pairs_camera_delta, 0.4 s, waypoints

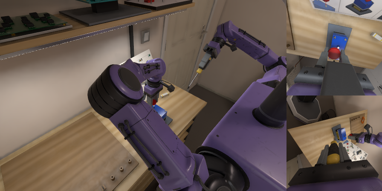R 327 -162 732, -49 85 19, -56 -14 -82, 30. L 51 35 719, 0 74 68, 67 -50 55, 38. Base. Camera 1523, 1 -73 -68

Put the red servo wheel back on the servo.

R: position x=-1 y=+0 z=-1 grip=-9 | L: position x=+11 y=+9 z=+25 rotation rx=+0.6 ry=+0.1 rz=-0.1 grip=-10 | base forward=+0 left=+0 turn_left=+0.0
